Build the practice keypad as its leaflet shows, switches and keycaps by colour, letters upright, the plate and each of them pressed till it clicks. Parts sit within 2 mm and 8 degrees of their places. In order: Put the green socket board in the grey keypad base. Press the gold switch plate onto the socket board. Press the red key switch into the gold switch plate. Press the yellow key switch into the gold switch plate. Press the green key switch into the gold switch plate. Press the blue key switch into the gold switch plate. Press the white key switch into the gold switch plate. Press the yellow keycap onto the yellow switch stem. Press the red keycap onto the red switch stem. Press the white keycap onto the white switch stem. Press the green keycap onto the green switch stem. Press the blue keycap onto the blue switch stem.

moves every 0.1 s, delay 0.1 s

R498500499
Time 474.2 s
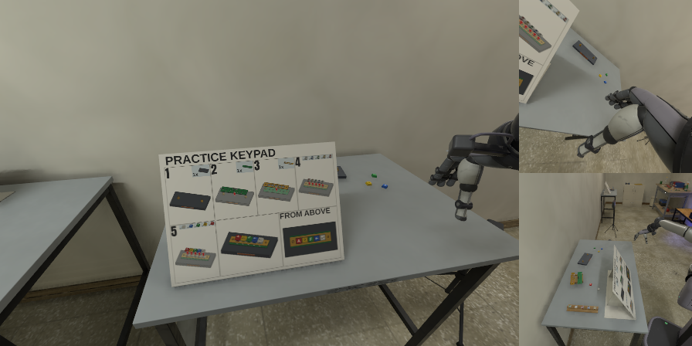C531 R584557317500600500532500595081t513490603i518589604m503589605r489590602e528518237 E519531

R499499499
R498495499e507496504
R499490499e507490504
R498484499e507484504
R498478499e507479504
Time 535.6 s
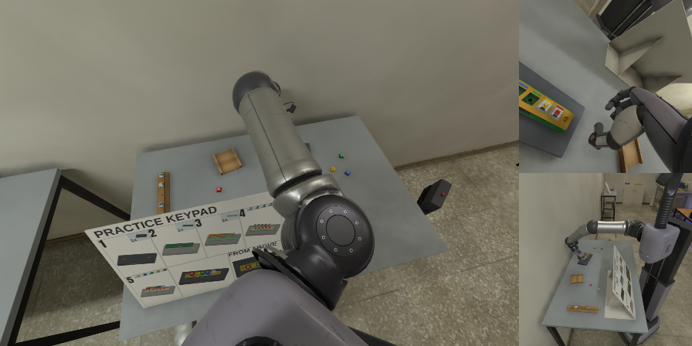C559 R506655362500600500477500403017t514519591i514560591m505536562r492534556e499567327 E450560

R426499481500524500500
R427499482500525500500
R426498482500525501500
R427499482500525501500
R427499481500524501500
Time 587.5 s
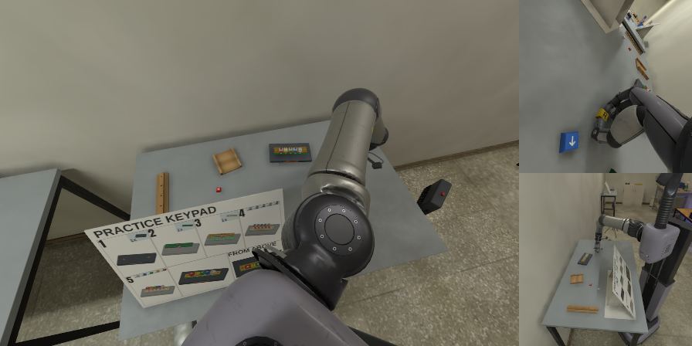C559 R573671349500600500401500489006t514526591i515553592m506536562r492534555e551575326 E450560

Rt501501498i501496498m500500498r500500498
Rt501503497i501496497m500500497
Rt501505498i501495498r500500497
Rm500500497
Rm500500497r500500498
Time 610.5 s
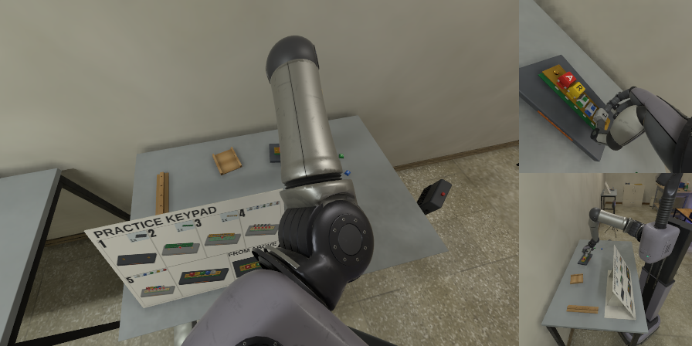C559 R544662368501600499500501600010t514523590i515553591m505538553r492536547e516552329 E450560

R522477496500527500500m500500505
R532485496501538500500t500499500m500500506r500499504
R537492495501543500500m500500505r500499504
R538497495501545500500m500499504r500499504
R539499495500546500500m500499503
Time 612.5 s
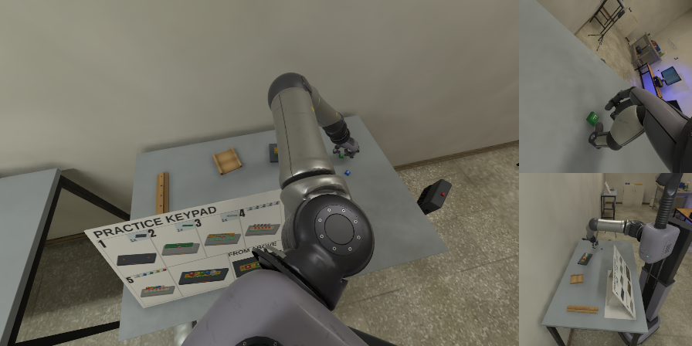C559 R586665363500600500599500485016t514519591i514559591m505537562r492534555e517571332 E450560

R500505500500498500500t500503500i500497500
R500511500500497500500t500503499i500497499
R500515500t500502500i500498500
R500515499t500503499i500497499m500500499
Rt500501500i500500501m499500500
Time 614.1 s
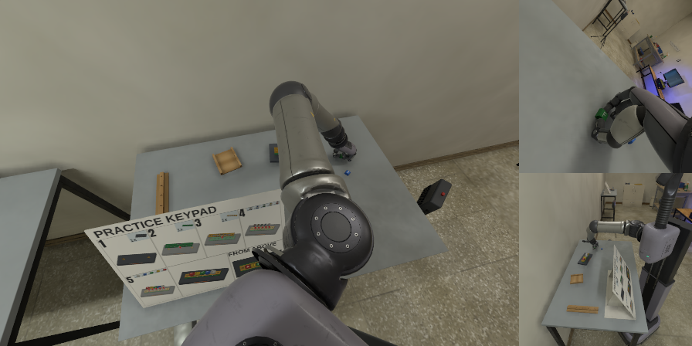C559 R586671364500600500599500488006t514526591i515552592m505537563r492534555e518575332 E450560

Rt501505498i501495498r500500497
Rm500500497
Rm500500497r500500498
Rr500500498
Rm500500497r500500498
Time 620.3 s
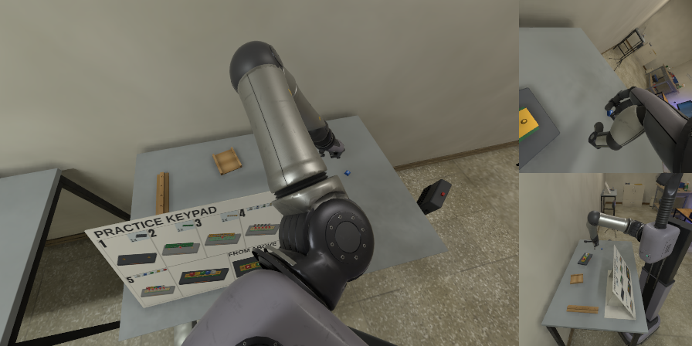C559 R567654353500600500599500514016t514519590i514559592m505536562r492534555e500554326 E450560

R537499482500547499500e521523511
R537501482500547499500
R535509483500544499500
R531518484500539500500
R521527489500526500500
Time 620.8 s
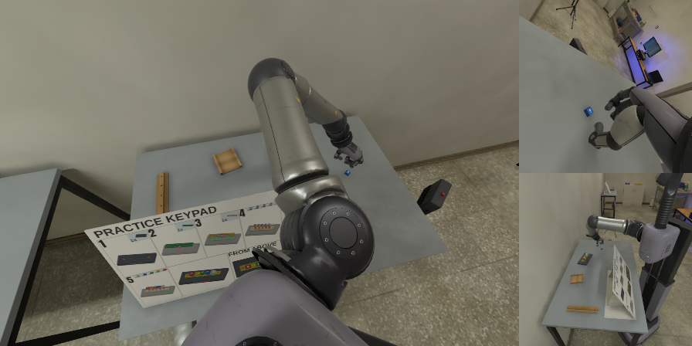C559 R582655347500600500587500451016t514519590i514559592m505536562r492534555e509564330 E450560

R511530493500514500500
R503523497
hold
hold
hold
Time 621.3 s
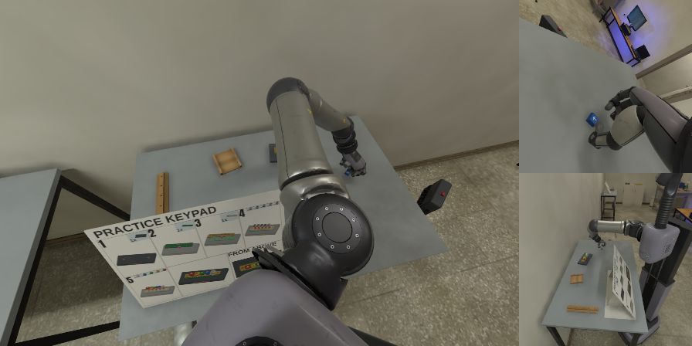C559 R587665344500600500573500432016t514519590i514559592m505536562r492534555e517574332 E450560

hold
R500506499t500503500i500497500
R499511499500499500500i501497499
R499515499i500498500
R499514499t500502499i501497499
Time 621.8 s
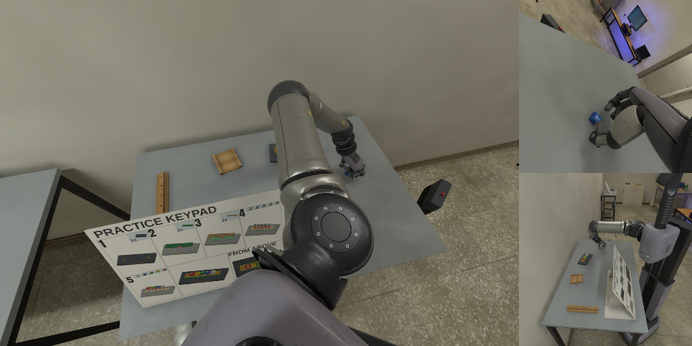C559 R587667344500600500574500432013t514521590i514557591m505536562r492534555e517575332 E450560

R500509499t500501500i500500501
Rt500502499i501497499m500500499
R500501499t500499500i500501500m499500500
Rt500499501m500500501
Rm500500501
hold
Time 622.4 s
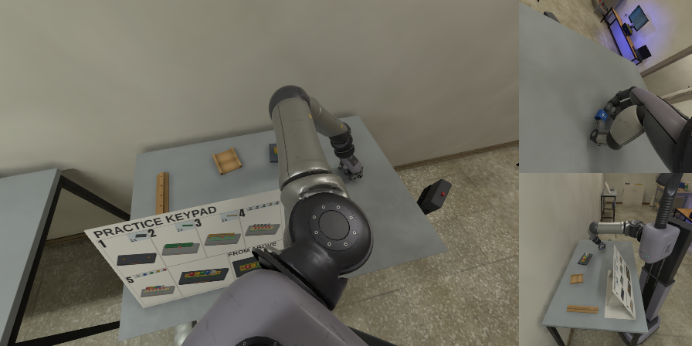C559 R587671344500600500574500433011t514522590i515556591m505536563r492534555e518578332 E450560

Rt500505500i500496500
hold
Ri500495500
Ri500495501
Rt500497500i500499500
Rt500500498i500498498m500500499
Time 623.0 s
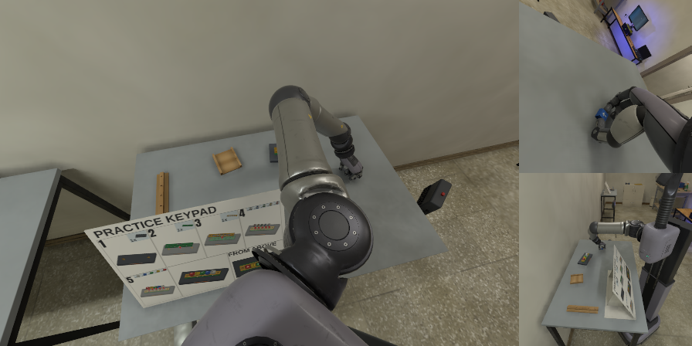C559 R587670344500600500574500433006t514526591i515552592m505536563r492534555e518578332 E450560

Rt501503497i501497497m500500497r500500497
hold
Rt501504499i501496499m500500497
Rt500504499m500500497r500500498
Rr500500498
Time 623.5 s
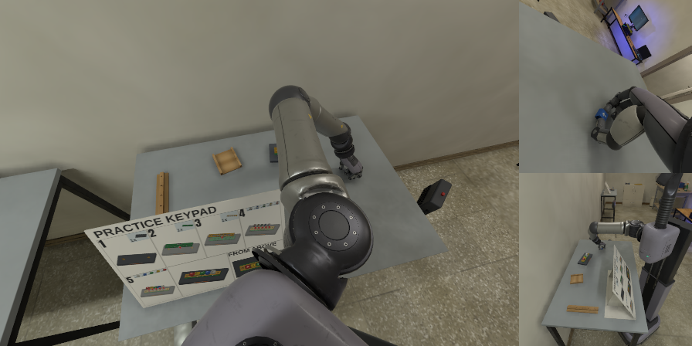C559 R587671344500600500574500433006t515525590i515552591m505536560r492534552e518578332 E450560

Ri500495498m500500497r500500498
hold
Rt500505498m500500497r500500498
hold
R499496499
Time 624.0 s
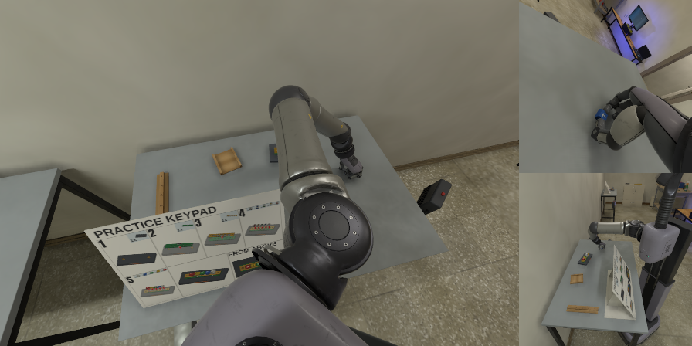C559 R587670344500600500574500433006t515525590i515551591m505537555r492534549e518578332 E450560

R499492499i501495498m500501498r500501499
R499480499
R499469500500498500500
R494459502500492500500
R487456506500483500500r500501499
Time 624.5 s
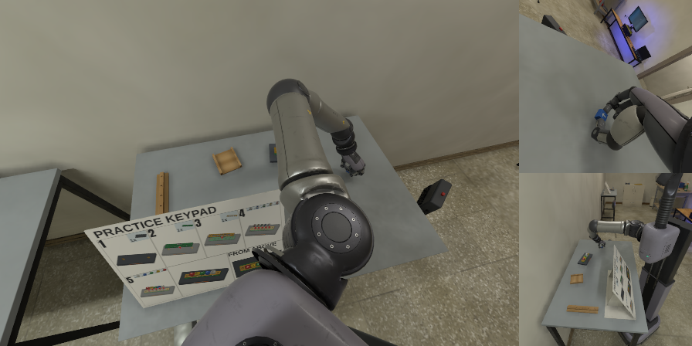C559 R587664344500600500575500433007t514525590i515551591m505538553r492535548e517574332 E450560

R478467510500472500500
R471481513500462500500
R468492515500456499500
R466497517500453499500
R465499517500453500500
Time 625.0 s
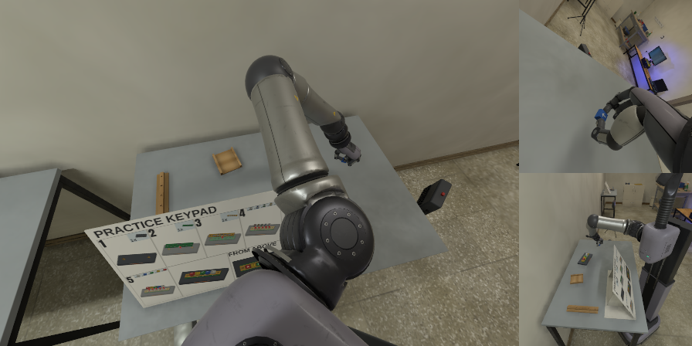C559 R578654349500600500596500472007t514525590i515551591m505538553r492536547e506561329 E450560

R465499517500453500500
R465499516500453500500
R465499516501453500500
R464499517501453500500
R464499517500453500500
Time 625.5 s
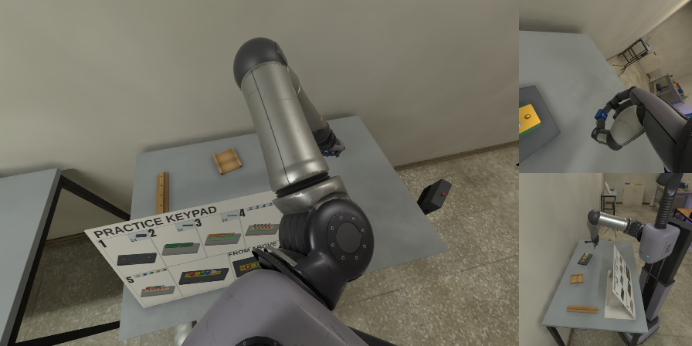C559 R564654356500600500593500536007t514525590i515551591m505538553r492536547e502552326 E450560

R465499517500453500500
R465499517500453501500e516488500
R465499517500453501500e518491501
R465500516500453501500
R465500516501453501500
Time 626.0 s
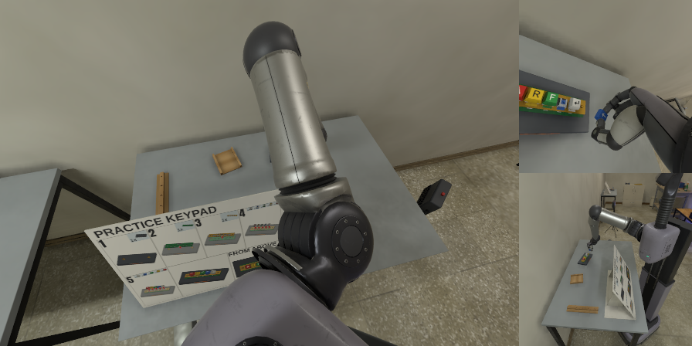C559 R550654363500600500551500586007t514525590i515551591m505538553r492536547e506546325 E450560

R467502515501455501500
R474509512501464500500
R481515508500474500500
R489515504500486500500
hold
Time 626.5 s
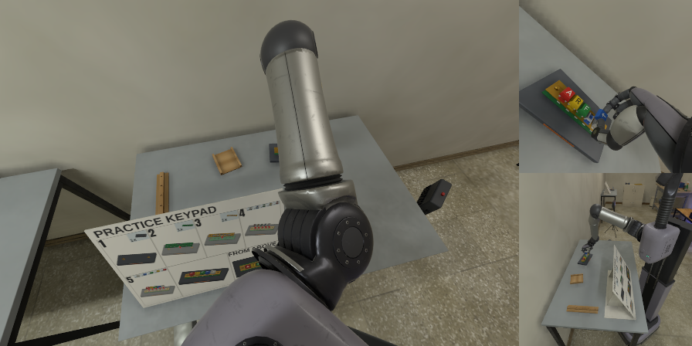C559 R539657368501600500502500600007t514525590i515551591m505538553r492536547e513547327 E450560

hold
hold
hold
R501501499
R501503499
R501506499
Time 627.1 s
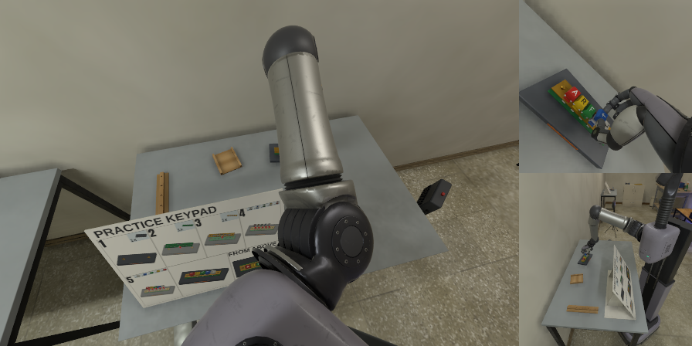C559 R538659369500600500498500600007t514525590i515551592m505538553r492536547e514549328 E450560

R500508499
R499508499
R499507499
R499506499
R500506499
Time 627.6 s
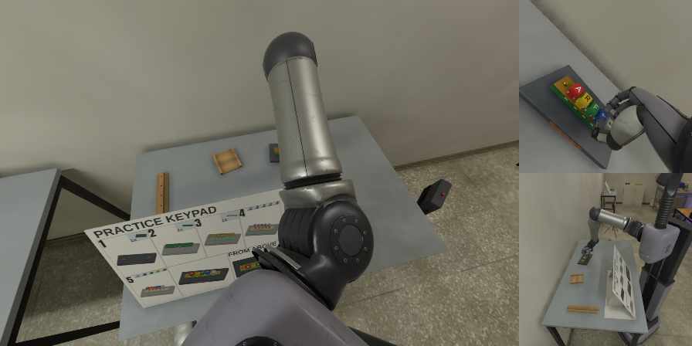C559 R539662368500600500499500600007t514525590i515551591m505538553r492536547e514552329 E450560

hold
hold
hold
R500500499t500504499i500496498
R500497499t500501500i500499500
R500496499t500499500i500501500
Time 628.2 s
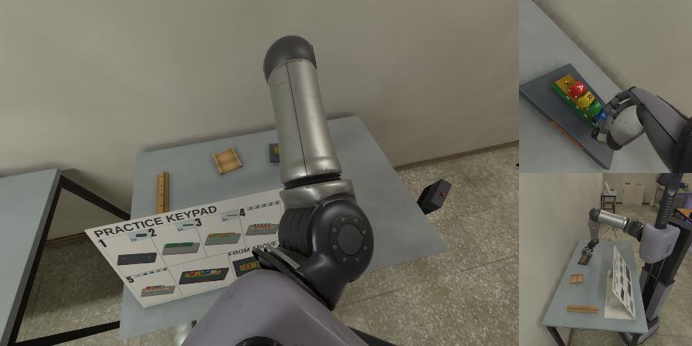C559 R539663369500600500499500600007t514525590i515551591m505538553r492536547e515553329 E450560

R500493499t500498500i500502500
R499483499t500496500i500504500
R499470499t500495500i500505500
R499453499i499506500m500499504r500499504
R500441499i499505500m500499506r500498505
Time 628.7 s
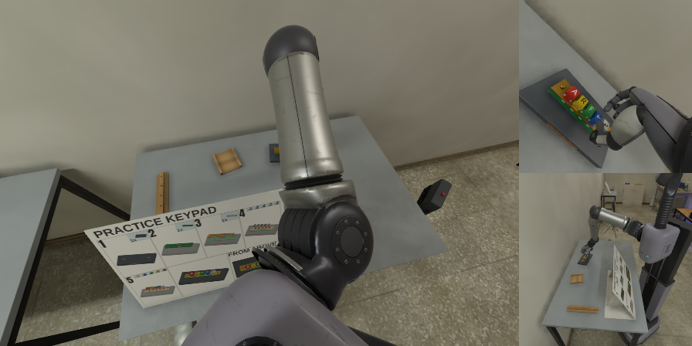C559 R539657368500600500499500600014t514521590i515556591m505538553r492536547e514549327 E450560

R500440499m500499506r500498505e504449473
R500449498m500500505r500499505
R501467498m500500504
R500483499
hold
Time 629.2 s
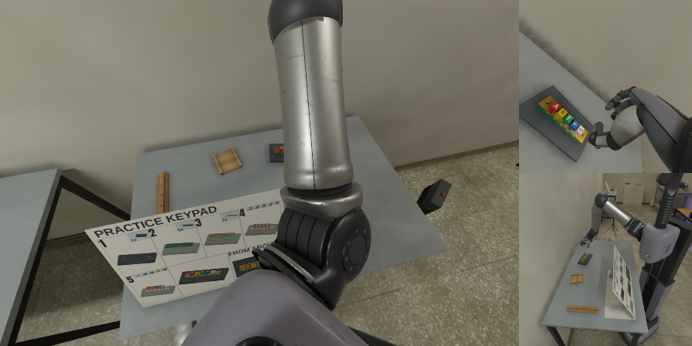C559 R539638368500600500499500600016t514519590i514560591m505536561r492533555e516531319 E450560

hold
hold
hold
hold
hold
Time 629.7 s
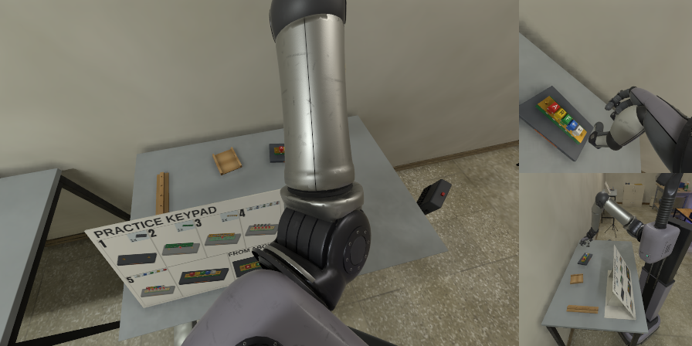C559 R539637368500600500499500600016t514519590i514560591m505536562r492533555e516530317 E450560

hold
hold
hold
hold
hold
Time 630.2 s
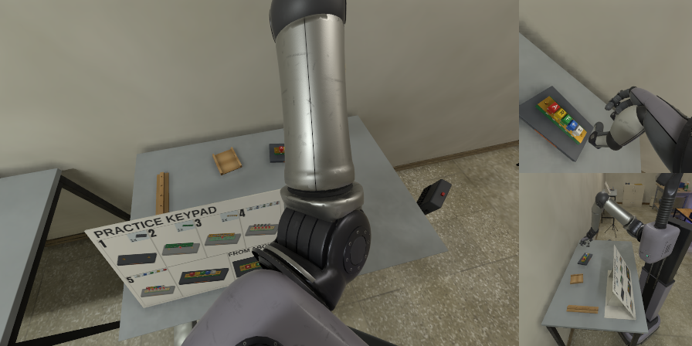C559 R539637368500600500499500600016t514519590i514560591m505536562r492533555e516530317 E450560

done
